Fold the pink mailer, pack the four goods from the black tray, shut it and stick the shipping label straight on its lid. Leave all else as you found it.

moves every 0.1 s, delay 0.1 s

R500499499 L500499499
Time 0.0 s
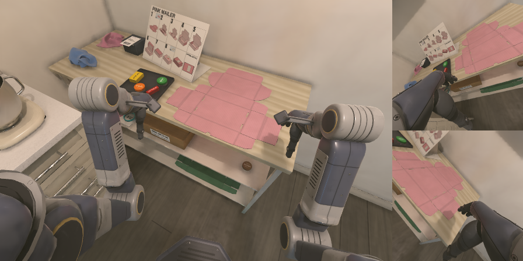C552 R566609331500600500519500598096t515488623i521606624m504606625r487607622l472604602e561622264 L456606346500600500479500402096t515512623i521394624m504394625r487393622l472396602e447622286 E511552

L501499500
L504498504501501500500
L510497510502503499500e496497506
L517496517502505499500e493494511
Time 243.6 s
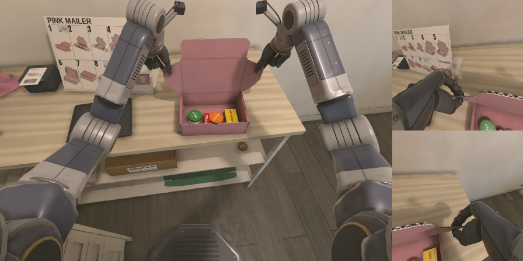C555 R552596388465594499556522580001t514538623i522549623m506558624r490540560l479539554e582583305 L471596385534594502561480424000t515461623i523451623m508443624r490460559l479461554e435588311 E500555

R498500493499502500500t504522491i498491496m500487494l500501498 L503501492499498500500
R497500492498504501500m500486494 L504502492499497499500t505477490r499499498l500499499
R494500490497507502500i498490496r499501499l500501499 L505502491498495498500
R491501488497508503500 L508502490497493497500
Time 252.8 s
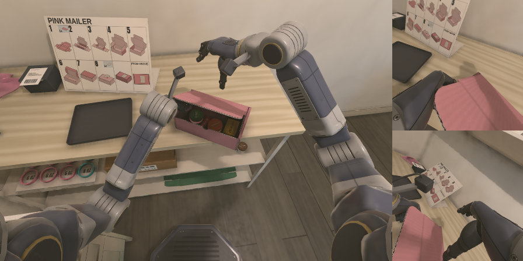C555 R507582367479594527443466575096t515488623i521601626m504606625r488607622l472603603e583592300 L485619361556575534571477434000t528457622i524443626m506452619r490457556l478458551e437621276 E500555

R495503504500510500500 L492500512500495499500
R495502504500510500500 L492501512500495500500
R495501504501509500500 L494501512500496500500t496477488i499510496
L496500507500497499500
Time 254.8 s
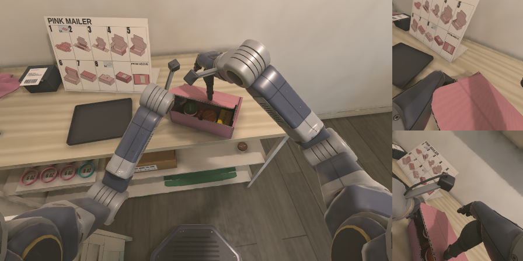C555 R502590364490596526465472589096t515490624i521601626m504606625r488607622l472603603e575593303 L480619369555575537574477437000t528456621i523443626m506452620r490457556l478458551e436620280 E500555

L492495501499513500500t500502500i500499500m500498500
Rt501497499 L492494499500513499500t500503500i500498500m501496500
L493494497500514499500t500503500i500497499m501496500
L493494494500516500500t495511501i500491498m501489502r500501502l500501501
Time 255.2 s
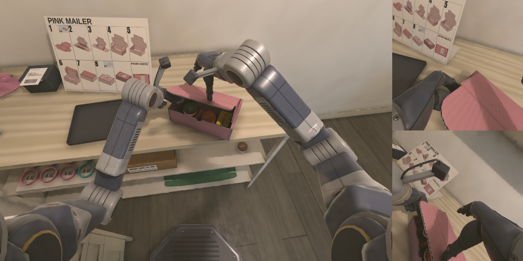C555 R502590364490596526465472589096t516487623i521601626m504606625r488607622l472603603e576593303 L477618369561575525560476424000t528459622i523439627m506449620r490457556l478458551e433619279 E500555

L493493492500518500500t490513502m500489503r500502506l501502505
L491493492500518500500t490510502i501493499m500490504r500501504l500502504
L487494495500516500500t492505501i501498499m499494503r500503505l501502504e486495505
L480494501499511500500m500496502r500502504l500501504
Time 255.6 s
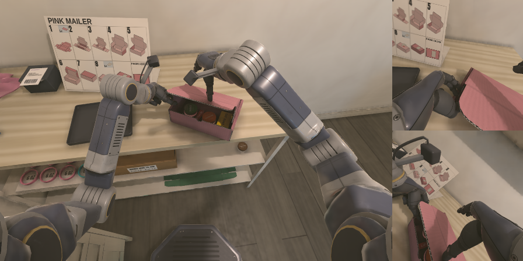C555 R502591364490596526465472589096t516487623i521601626m504606625r488607622l472603603e576593303 L473615366566575508538476411023t519471624i523430625m507437624r490459560l478460555e429619279 E500555

Rt500501500 L476495510499505501500i500502500
L488498520500503503500t499500501i500503501r500500502
L503501527499504505500i500503501r500500502l501500502
Rt500501500 L512503529499504507500
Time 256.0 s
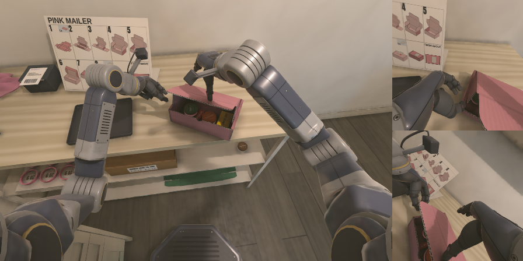C555 R502590364490596526465472589096t516487622i521601626m504606625r488607622l472603603e576593303 L467614372564577501530476408024t516472624i524432625m507435625r490461564l478461558e424615284 E500555

L514503529499504507500t499500500r500499501
L516503529500504506500r500499501
L516502527500504506500
Rt499499499 L510501516
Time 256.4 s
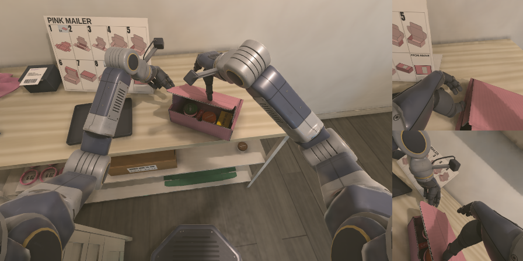C555 R502590364490596526465472589096t515488622i521601626m504606625r488607622l472603603e576593302 L472615385556583495526477406023t515472625i524434625m507434625r490460566l479461560e426606296 E500555

Rt499497498 L503500505
Rt499496498
L500499498500500500500
hold
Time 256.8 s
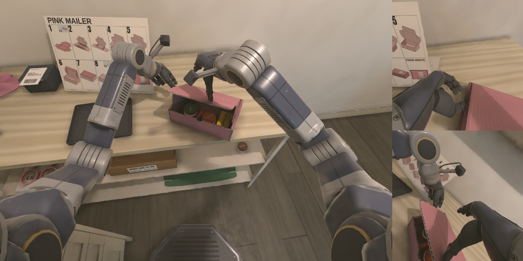C555 R502590364490596526465472589096t514486621i521601626m504606625r488607622l472603603e576593302 L474616388554584495525478406023t515472625i524434625m507434625r490460566l479461560e428602300 E500555

Rt501498499 L501501499
L502508498500503500500
L504515496500506500500
Rt501500500 L504517496500505500500
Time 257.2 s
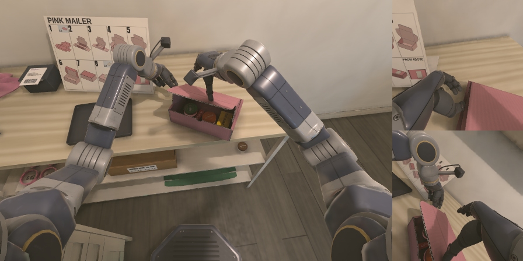C555 R502590364490596526465472589096t514484620i521601626m504606625r488607622l472603603e576593302 L475618388554584492522477405023t515472625i524434625m507434625r490460566l479461560e428603300 E500555

R500500498 L502515498
R499504497499501500500 L501512498
R498508495498501500500 L501511497
R495514493497502499500t502499500 L502512497t499500500
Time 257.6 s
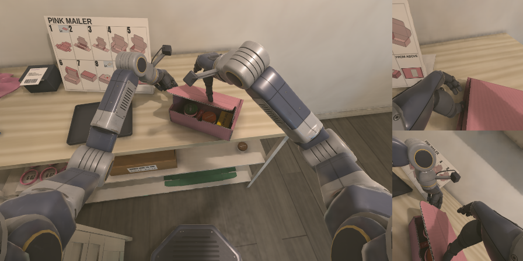C555 R502592363490596525465473590096t514485620i521601626m504606625r488607622l472603603e576594303 L475623388554584491519478404023t516472624i524434625m507434625r490460566l479461560e428605298 E500555

R494518493496503498500
R494519493495503498500 L503511498t497500500
R494520491495503499500 Lt496500500
R496521492495502499500 Lt495500500
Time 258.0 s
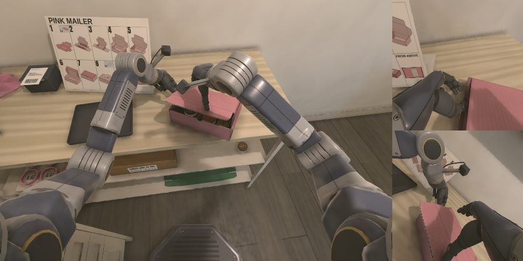C555 R499599360494598519468480593096t514484620i521601626m504606625r488607622l472603603e573596302 L475623388554584491519478404024t518473624i524434625m507434625r490460566l479461560e428605299 E500555

R497522493495501498500t503500500e498505497 Lt494499500
R498523494494501498500e499504498
R498523495494501498500e498505497 Lt493499500e498502497
R498523496495500498500
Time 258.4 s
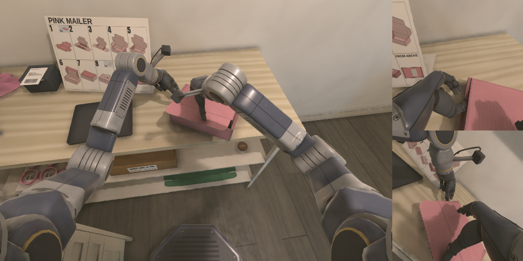C555 R498609357497599511470489595096t515485621i521601626m504606625r488607622l472603603e572599301 L475623388554583491519477404024t518473624i524434625m507434625r490460566l479461560e428605299 E500555

R498522497496500499500 Lt493499500
R499521498497500499500 Lt492498500
R499519498497500499500t501499500
R500511499 Lt492498500
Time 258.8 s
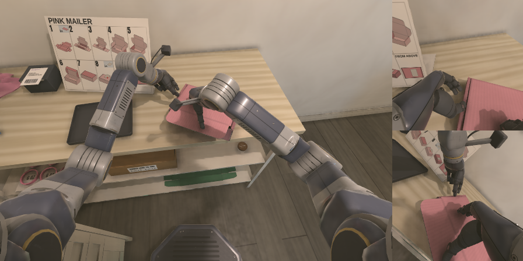C555 R497619355499600504469496595096t516485621i521601626m504606625r488607622l472603603e571602299 L475623388554583491519477404024t517473624i524434625m507434625r490460566l479461560e427604299 E500555

Lt492498500
hold
Lt491498500
Rt499500500 Lt491498499
hold
R501501501
Lt491498499
R501501501
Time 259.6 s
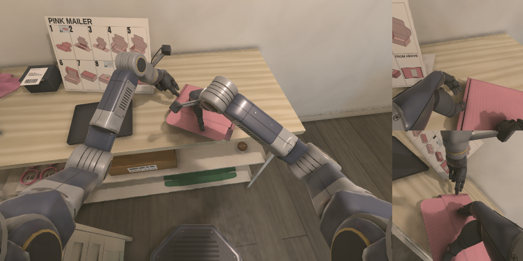C555 R497620355499600503469497595096t516484620i521602626m504606625r488607622l472603603e570603298 L475623388555583491519477404023t516472625i524434625m507434625r490460566l479461560e427604299 E500555

hold
Rt499501500 Lt490498499
Rt498501500
R501504500504500501500
R502510498511500504500
R502512496516500505500 L502512497500500502500
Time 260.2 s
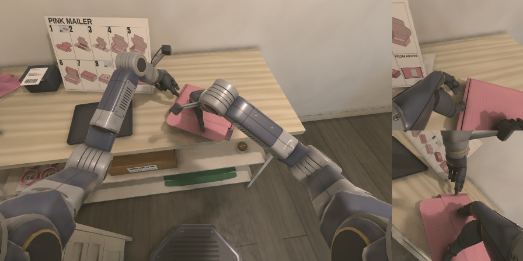C555 R497622355497599511470489595096t515483620i521602625m504606625r488607622l472604603e572606294 L475623388555583491519477404023t516473625i524434625m507434625r490460566l479461560e428604299 E500555

R502510494517500505500e510524464
R502510493517500505500e508524460
R502510492517500506500i500504499e504526453
R502509492517500506500e499526446 Lt490499499
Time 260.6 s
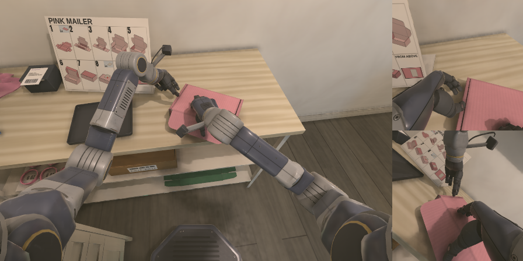C555 R498625354490594531472467590096t514483620i521602625m504606625r488607622l472604603e575613283 L475622388554584491519478404023t515472624i524434625m507434625r490460566l479461560e428604299 E500555

R501510491518500505500e494524440
R501509492518500505500e494518442
R501506493518500506500e498510451
R501503496514499505500e501504467
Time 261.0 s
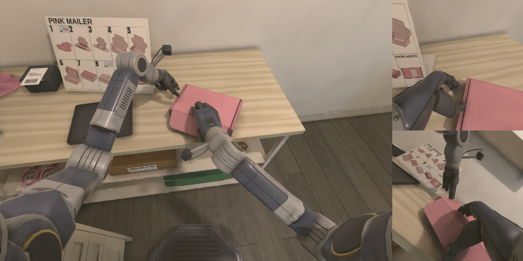C555 R498628351483583554476444579096t516482619i521606624m504606625r488607622l472604603e573623260 L475622388554584491519478404023t515472624i524434625m507434625r490460566l479461560e428604300 E500555

R500502499507499502500
hold
Lt491500499
R501501501t498503501
